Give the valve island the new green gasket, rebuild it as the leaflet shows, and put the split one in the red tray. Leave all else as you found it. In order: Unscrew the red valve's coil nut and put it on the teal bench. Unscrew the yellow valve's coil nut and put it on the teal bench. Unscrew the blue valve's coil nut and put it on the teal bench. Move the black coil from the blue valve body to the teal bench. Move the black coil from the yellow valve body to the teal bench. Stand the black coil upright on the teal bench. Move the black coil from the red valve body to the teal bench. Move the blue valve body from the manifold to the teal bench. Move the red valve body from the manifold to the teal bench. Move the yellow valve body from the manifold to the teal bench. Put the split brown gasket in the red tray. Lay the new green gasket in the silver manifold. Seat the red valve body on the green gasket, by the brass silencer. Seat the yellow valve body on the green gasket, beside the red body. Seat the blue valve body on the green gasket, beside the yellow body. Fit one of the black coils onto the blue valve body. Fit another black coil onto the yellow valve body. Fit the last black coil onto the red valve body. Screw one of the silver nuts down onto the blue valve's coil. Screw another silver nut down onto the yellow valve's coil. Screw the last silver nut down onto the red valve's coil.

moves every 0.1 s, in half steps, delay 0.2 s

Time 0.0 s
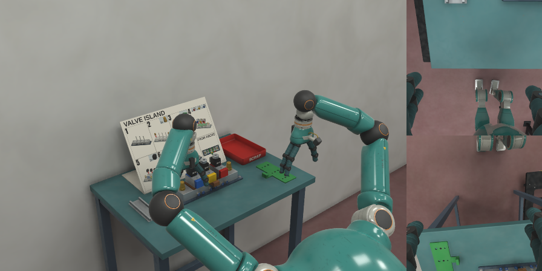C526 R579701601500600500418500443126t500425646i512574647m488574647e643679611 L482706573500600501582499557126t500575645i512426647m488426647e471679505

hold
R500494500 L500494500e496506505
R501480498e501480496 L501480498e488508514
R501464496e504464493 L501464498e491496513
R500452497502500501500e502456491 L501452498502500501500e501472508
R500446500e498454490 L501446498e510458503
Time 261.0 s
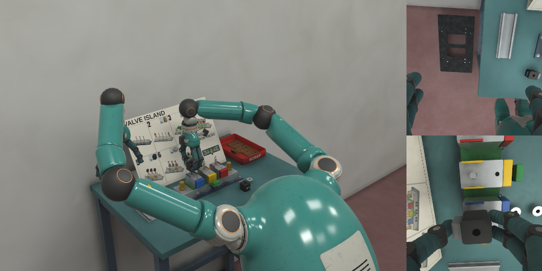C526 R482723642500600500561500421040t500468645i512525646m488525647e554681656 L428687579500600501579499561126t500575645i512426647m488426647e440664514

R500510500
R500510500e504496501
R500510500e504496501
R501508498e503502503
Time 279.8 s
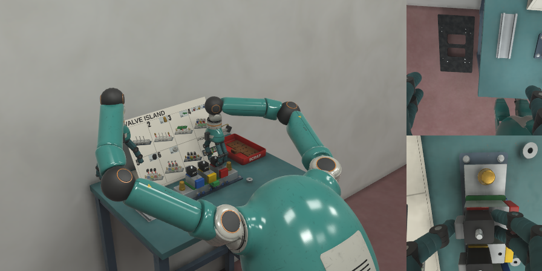C526 R506728661500600500563500422043t500469646i512530646m488530647e579683668 L428687579500600501579499561126t500575645i512426647m488426647e440664514

R500448497t500490500i500509500m500509500
R499442489500504500500t500491500
R496448470500518500500
R493464449500538500500
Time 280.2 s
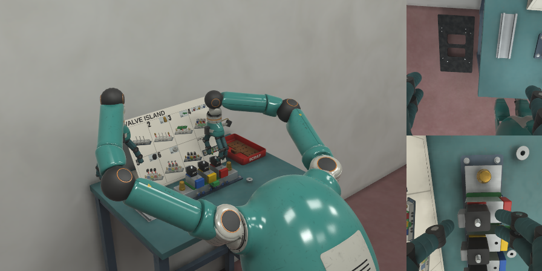C526 R506720661500600500562500422055t500463646i512536647m488536647e578679667 L428687579500600501579499561126t500575645i512426647m488426647e440664514

R492490427500564500500e486472483
R489514411500586500500e487472481
R488528403498592499500e477478480
R487532399498592499500e471480478
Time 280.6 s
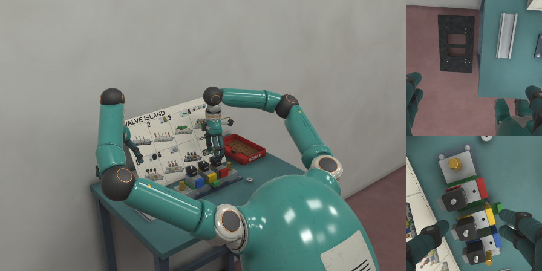C526 R504715648500600500530500405063t500459646i512539646m488539647e576673664 L428687579500600501579499561126t500575645i512426647m488426647e440664514

R487534396500592500500e465478473
R490534399500592500500e462476467
R491532413498596499500e466474466
R490536428497594500500e469478468
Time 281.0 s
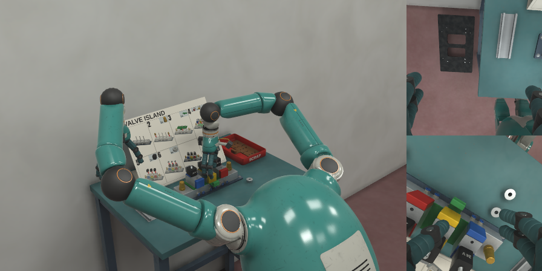C526 R501723623500600501455501411063t500459646i512539646m488539647e567667657 L428687579500600501579499561126t500575645i512426647m488426647e440664514

R494552442499560502500
R497566455499522502500
R497562473
R498544490
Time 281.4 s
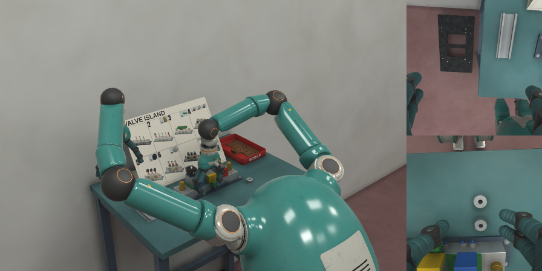C526 R500734610500600500420500439063t500459646i512539646m488539647e560666652 L428687579500600501579499561126t500575645i512426647m488426647e440664514

R500522497
R500508500
hold
hold
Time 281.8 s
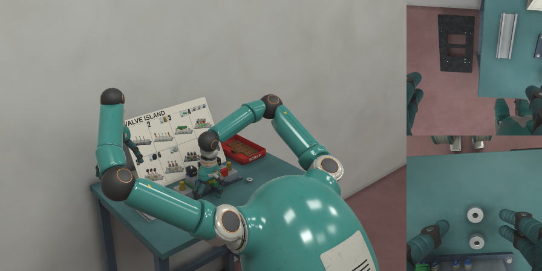C526 R499740609500600500420500439063t500459646i512539646m488539647e558668652 L428687579500600501579499561126t500575645i512426647m488426647e440664514

R500510500t500504500i500496500m500496500
R500520500t500505500i500495500m500495500e496504499
R500530500t500505500i500495500m500495500e493506499
R500532500t500505500i500495500m500495500
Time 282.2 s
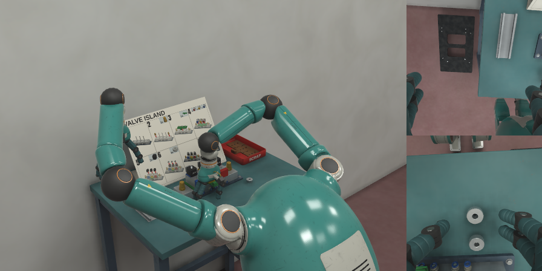C526 R499741609500600500420500439060t500461646i512538646m488538647e558669652 L428687579500600501579499561126t500575645i512426647m488426647e440664514

R500530500t500505500i500495500m500495500
R500524500t500505500i500495500m500495500
Rt500505500i500495500m500495500
R500502500t500505500i500495500m500495500
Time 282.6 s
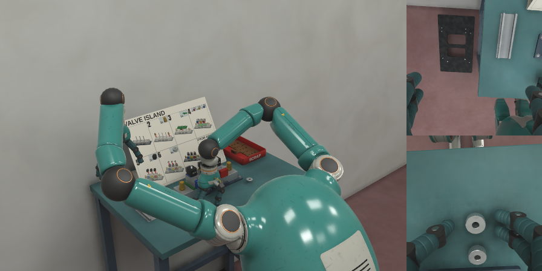C526 R499748609500600500421500439048t500467646i512532647m488532647e557671653 L428687579500600501579499561126t500575645i512426647m488426647e440664514

Rt500505500i500495500m500495500
Rt500505500i500495500m500495500
Rt500505500i500495500m500495500
Rt500505500i500495500m500495500
